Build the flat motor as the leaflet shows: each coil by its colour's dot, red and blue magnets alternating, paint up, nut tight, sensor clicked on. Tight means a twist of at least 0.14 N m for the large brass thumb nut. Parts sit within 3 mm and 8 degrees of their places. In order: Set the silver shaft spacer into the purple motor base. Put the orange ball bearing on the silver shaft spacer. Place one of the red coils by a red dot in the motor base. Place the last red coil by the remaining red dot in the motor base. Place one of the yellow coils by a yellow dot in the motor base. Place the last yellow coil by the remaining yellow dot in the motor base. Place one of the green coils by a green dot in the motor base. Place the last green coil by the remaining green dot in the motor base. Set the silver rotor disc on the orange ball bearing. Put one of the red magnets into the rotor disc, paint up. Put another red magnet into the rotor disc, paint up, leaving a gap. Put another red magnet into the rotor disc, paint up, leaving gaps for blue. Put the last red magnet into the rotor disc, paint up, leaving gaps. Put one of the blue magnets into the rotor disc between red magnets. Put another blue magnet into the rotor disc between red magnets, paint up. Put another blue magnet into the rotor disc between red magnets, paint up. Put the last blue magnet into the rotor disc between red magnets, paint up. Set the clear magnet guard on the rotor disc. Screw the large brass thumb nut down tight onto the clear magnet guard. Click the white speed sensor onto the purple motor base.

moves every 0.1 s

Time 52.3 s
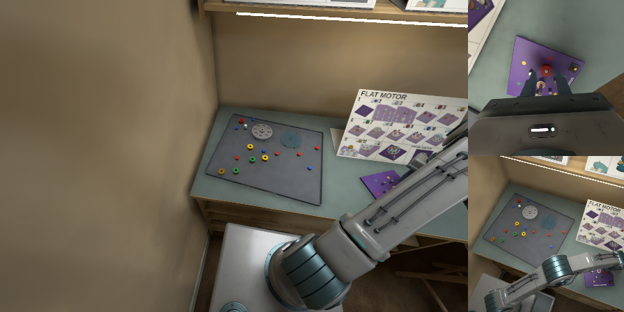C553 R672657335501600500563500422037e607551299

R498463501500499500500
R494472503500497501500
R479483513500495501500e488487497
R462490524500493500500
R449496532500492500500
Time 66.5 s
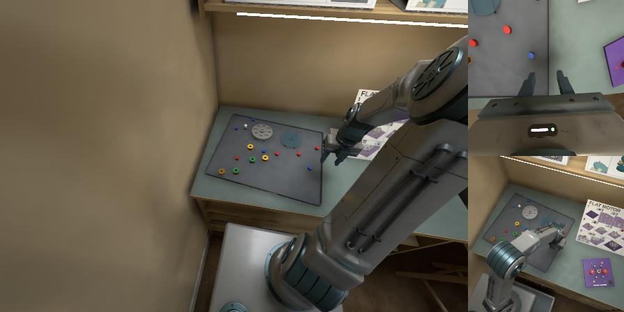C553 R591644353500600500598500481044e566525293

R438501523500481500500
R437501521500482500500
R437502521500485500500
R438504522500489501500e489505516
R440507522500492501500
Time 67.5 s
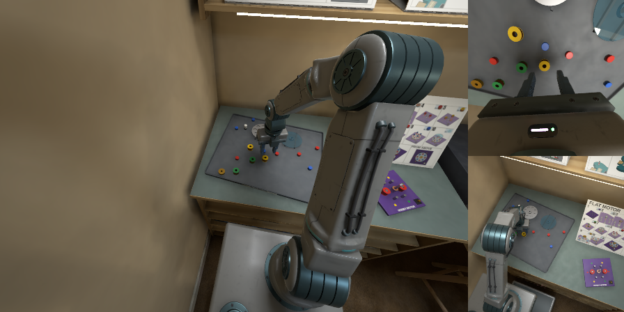C553 R537654372501600500599499515044e551532312

R497518501
R500512500
R500507500
R500504499
hold
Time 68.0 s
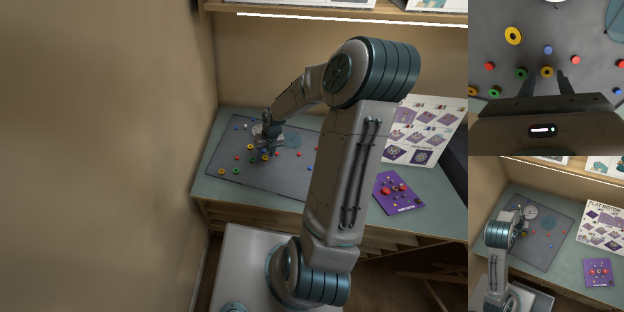C553 R536661372500600500599500515044e550535316

hold
hold
R502508501
R503516501
R502517501
R501511501
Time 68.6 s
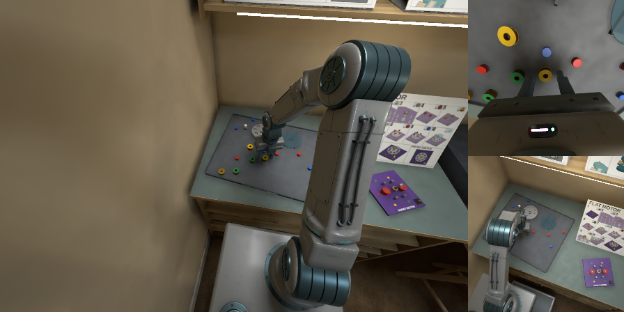C553 R537665372500600500599500515044e551537319

hold
hold
hold
R500500500500500500478
hold
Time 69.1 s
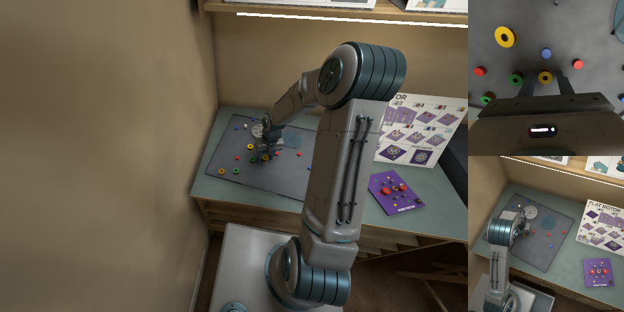C553 R537667372500600500599500515039e551538320

R500500500
hold
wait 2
R499492500
R499483499
R502474499
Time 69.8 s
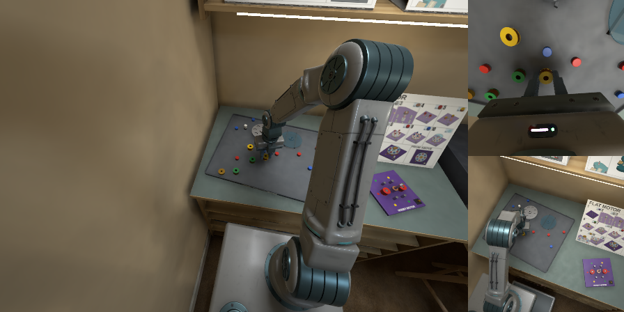C553 R536662372500600500599500515026e551537318

R506471499
R510474498
R512480496
R509489497
hold
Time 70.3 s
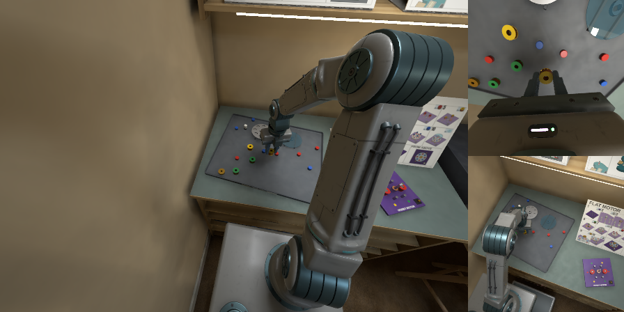C553 R541652371500600500599500515026e552531310

hold
hold
R510497498
R522495495
R538491491
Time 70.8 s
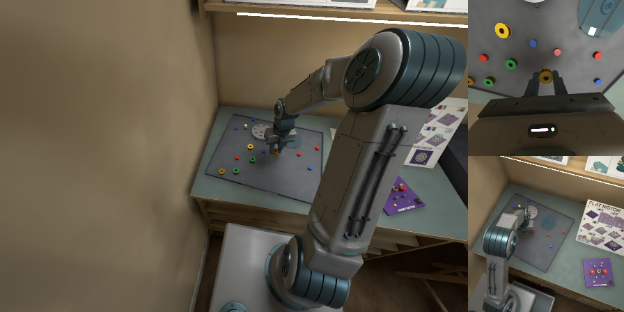C553 R547651370500600500599500515026e554530309

R551489488
R559487485
R562488484
R562489486
R561492487
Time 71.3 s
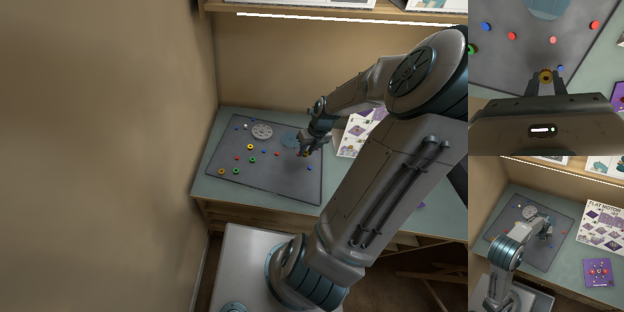C553 R577645363500600500599500515026e564527299

R561494485
R562496483
R563498483
R563500484
R563499486e529509494
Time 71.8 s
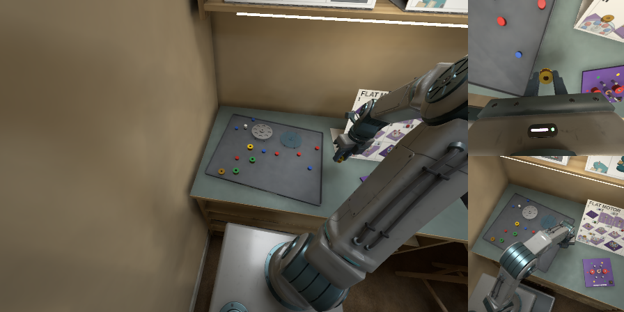C553 R609644355500600500599500515026e575529295

R563498486
R563500486
R562501485
R561501485
R561500484
